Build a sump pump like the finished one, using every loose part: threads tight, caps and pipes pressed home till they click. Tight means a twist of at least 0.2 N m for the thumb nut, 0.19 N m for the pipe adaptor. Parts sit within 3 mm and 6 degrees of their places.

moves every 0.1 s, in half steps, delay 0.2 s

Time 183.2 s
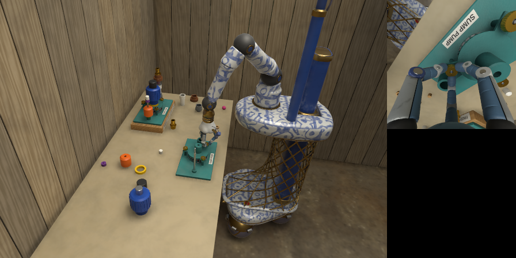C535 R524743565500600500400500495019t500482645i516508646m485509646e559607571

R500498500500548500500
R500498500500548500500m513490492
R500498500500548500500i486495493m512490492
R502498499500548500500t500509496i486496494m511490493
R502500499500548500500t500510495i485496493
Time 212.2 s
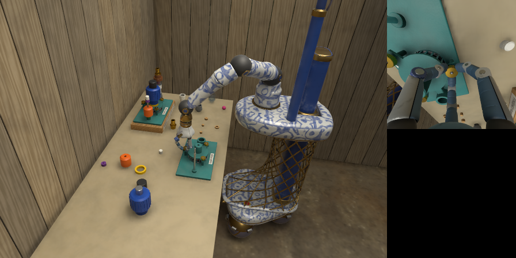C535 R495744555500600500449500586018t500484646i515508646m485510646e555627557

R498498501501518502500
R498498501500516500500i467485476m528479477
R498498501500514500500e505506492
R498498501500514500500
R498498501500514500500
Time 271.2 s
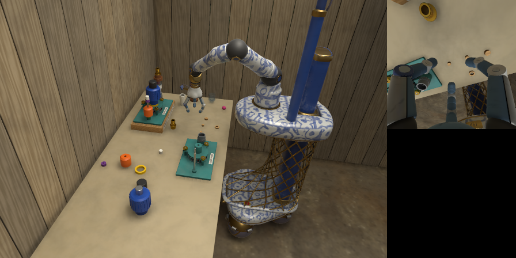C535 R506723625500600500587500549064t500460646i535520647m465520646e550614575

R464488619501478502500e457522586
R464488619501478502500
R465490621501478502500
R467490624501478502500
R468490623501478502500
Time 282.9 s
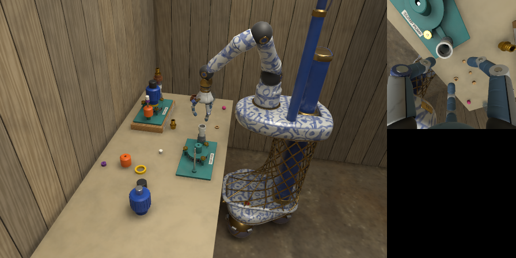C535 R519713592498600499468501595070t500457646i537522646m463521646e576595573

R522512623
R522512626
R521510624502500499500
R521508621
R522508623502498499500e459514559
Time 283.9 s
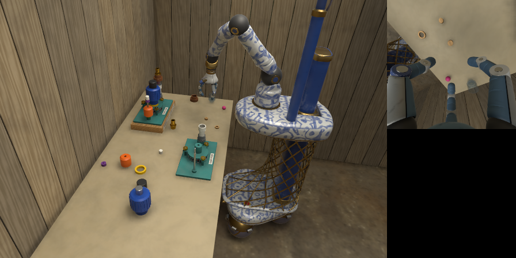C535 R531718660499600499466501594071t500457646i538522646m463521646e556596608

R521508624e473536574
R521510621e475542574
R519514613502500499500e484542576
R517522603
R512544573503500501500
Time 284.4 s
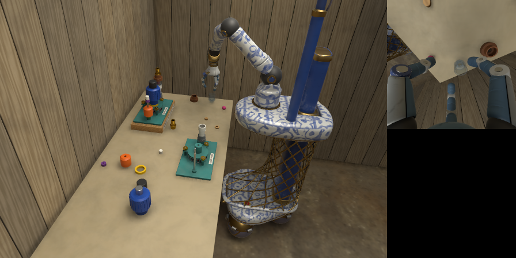C535 R536720694500600499465501594071t500457646i538522646m463521646e549605630

R507566541
R502560518
R500542504
R501524497
R499512498
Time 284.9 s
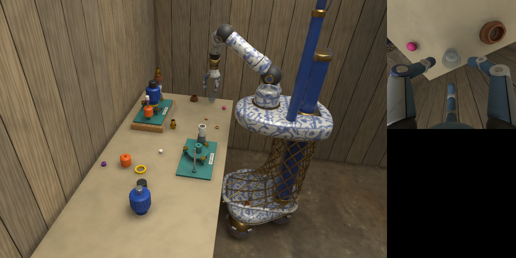C535 R539734708500600499465501594071t500457646i538522646m463521646e545618646

R499506498
hold
R500500500
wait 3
R499522498
R499544498500498500500
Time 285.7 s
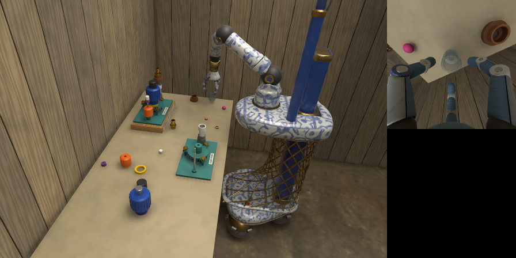C535 R539736708500600500465500594071t500457646i538522646m463521646e545620648

R500548500
R503544501
R503530501e492522510
R500518500
hold
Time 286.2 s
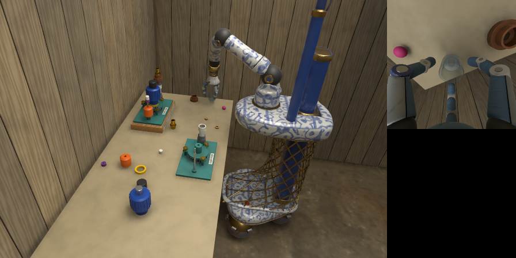C535 R539746708500600500464500593071t500457646i538522646m463521646e543625651

hold
hold
R500500500t500504500i496498500m504498500
hold
Rt500504500i496498500
Rt500504500i496497500m504498500
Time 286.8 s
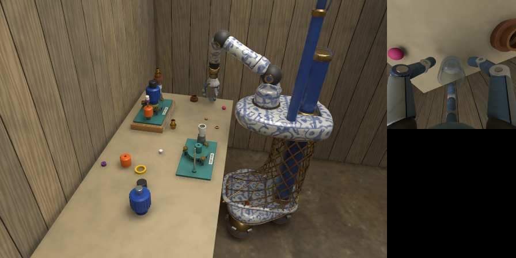C535 R539749708500600500464500593069t500457646i537522646m463521646e542627652

Rt500504500i496497500
Rt500504500i496498500m503498500
Rt500504500i496498500m503498500
Rt500504500i496498500m503498500
Rt500504500i496498500m503498500
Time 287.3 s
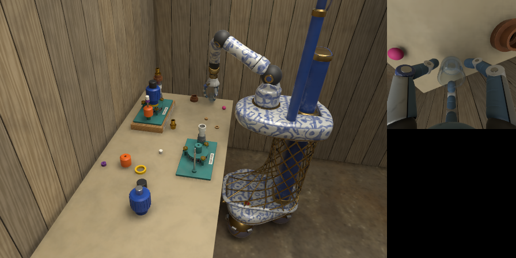C535 R539749708500600500464500593056t500464646i531518646m469518646e542627652

Rt500504500i496498500m503498500
Rt500504500i496498500m503498500
Rt500499500i499499500m500500501
Rt500509497i487492495m512493496
Rt500520492i475485487m525486488
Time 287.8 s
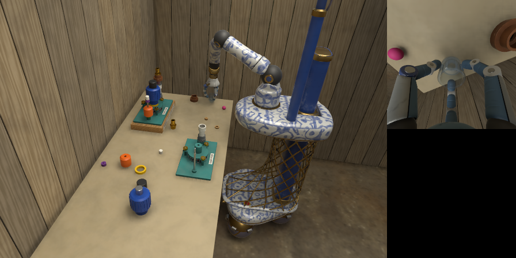C535 R539749708500600500464500593047t500469646i527516647m472516646e542627652

Rt500527488i468481481m532482481
hold
hold
hold
R500470500i470481482
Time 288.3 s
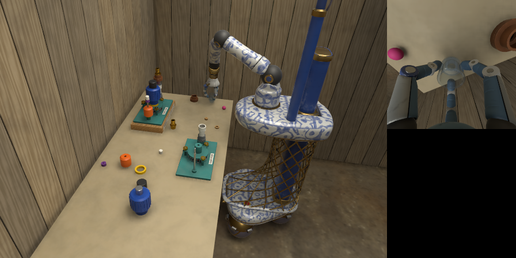C535 R539749708500600500464500593043t500471646i525515646m474514646e542627652

R501438497
R497416480
R492410460
R486430424
R482454391e510442407
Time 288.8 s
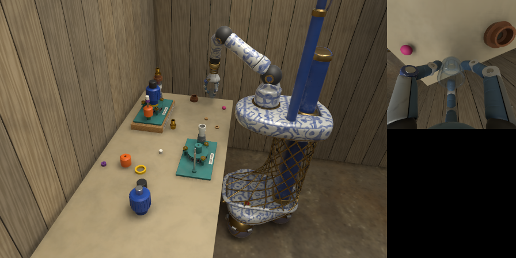C535 R539737706499600500464499593043t500471646i525515646m474514646e545619647

R481466375e512450403
R480468373e521452402
R481468375e529456407
R479466376e537458408
R478468374e541464411
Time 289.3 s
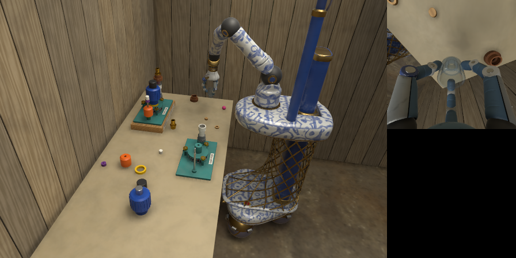C535 R534723678499600501464499593043t500471646i525515646m474514645e549603623

R477470373e546470415
R478470374e550474422
R480470378e554478428
R479468376e559482435
R480464373e562484440
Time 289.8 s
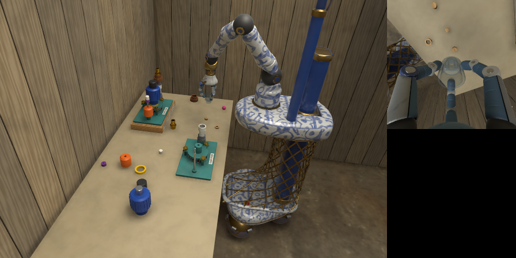C535 R528714644499600501464499593043t500471646i525515646m474514645e562593599

R480464373
R480468373
R479470376i471480482m531484483
R480470381
R482478388e527510457
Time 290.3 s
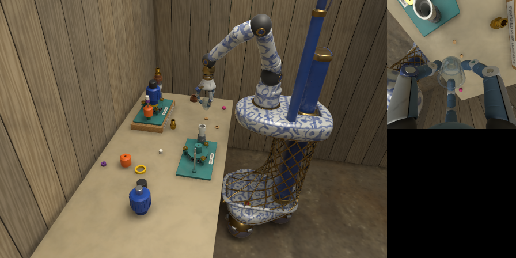C535 R523705609500600501464499593043t500471646i525515646m474514645e578589582

R485494404
R490526438
R495552473
R497548492
R500530500
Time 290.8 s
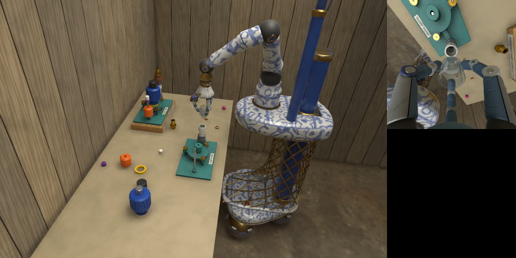C535 R519703582500600501464499593042t500471646i525514646m475514645e583593571

R501516502
R498510501
R498506501
hold
hold
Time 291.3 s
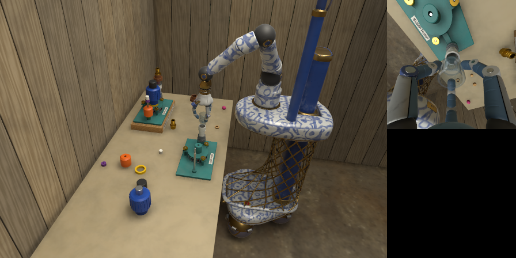C535 R518711581500600500464500593042t500471646i525514646m475515645e579596569

hold
R496508498
R493516497
R494520499
R497520499
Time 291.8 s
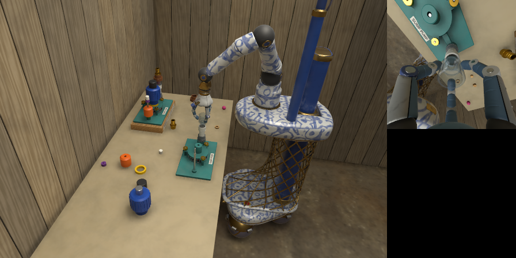C535 R518713581500600500464500593042t500471646i525514646m475515645e578597568

R500520500
R500522500
R498520501
R499518498
R499514498
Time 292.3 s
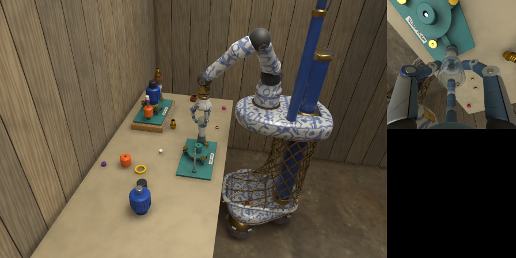C535 R517719581500600500464500593042t500471646i525514646m475515645e574600567

Rt500524489i469482482m530483483
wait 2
R497508499
R497506499
R497504499
R497502499
R497500499
hold
R497500499
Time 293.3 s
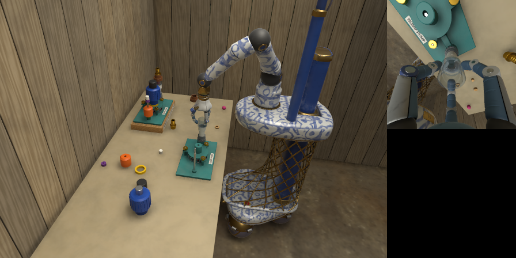C535 R517719581500600500464500593042t500471645i525515646m474515645e574600567

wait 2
R497504499t500513495i484490493m516491493
R497506499t500499500i499500500m501500500
Ri501500500m499500500
R500506500t500499500i501500500m499500500
R500502500t500499500i502501500m499501500
R500492500t500498500i502501500m499501500
R501468502t500493500i507504500m495503500e520488502
R500446504t500493501i506503501m495503501
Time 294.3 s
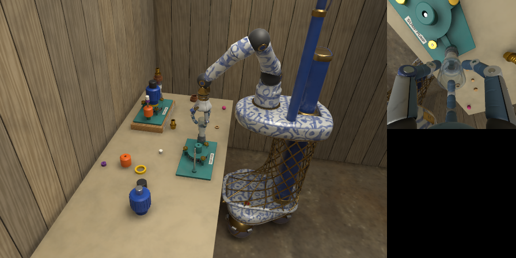C535 R517720581500600500464500593048t500469645i527516646m471517646e573600567

R502430511
R503428524m499501501
R509460556i501500500
R513496589
R517518610
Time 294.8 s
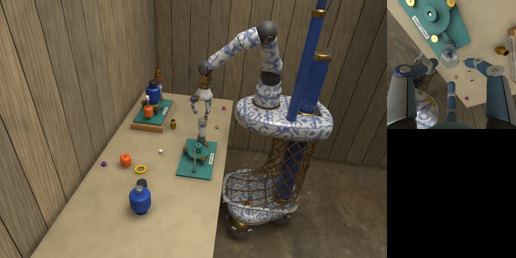C535 R517704585499600500464500593061t500461646i533519647m466520647e581593571

R520526619500502500500e465496538
R522526623
R524528622
R530530620
R537532620
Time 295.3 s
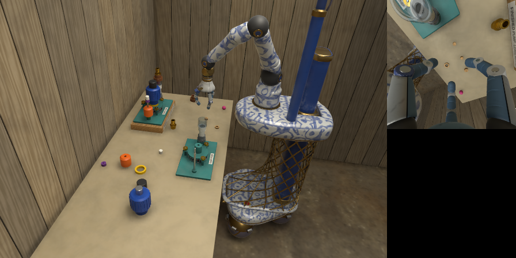C535 R523710616499600499465501594061t500461646i533519647m467520647e574591584

R542534617503502501500
R550534615e459514566
R560530611e464514572
R566528605
R569530603
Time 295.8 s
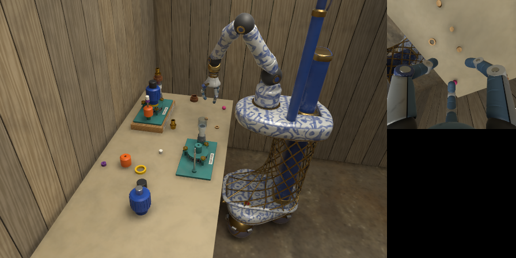C535 R535719649499600499466500594061t500461646i533519647m467520647e561593602

R571532599
R569536596
R565542589
R547560565502502499500e483544586
R526572538e481550575
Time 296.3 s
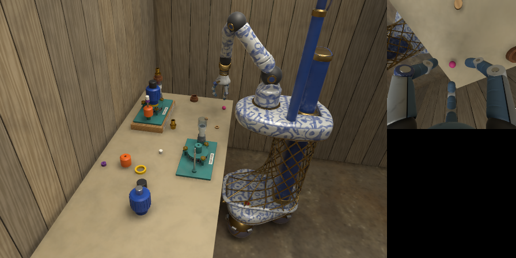C535 R553728676499600500466500594061t500461646i533519647m467520647e556598628

R510562515e489538554
R504542502e495526534
R501526497501500502500e497514518
R499514498
hold
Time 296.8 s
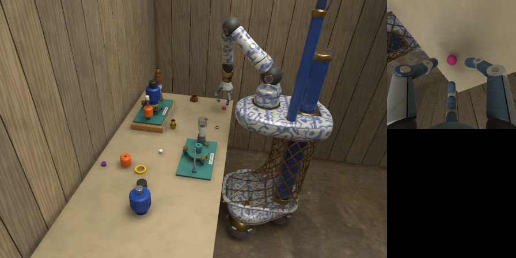C535 R559744683500600500466500594061t500461646i533519647m467520647e552609646

R500500500
hold
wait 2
R498518501t500502500i498499500m503498500
R498538501t500504500i496497500m505497500
R498540501t500504500
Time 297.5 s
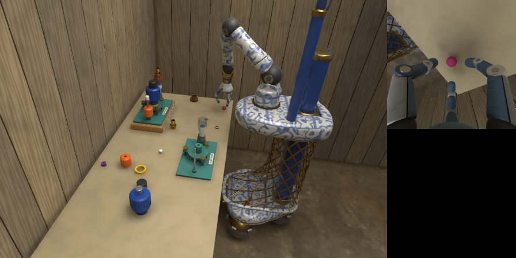C535 R559745683499600500466500594061t500461646i533519647m467520647e552610647

R500532500t500502500i497498499m503498499
R501522497t500509498i489494497m511493496
R500512500t500501500i498499500m503498500
R500506500t500506499i492496498m507496498
Rt500497501i504503501m495503501
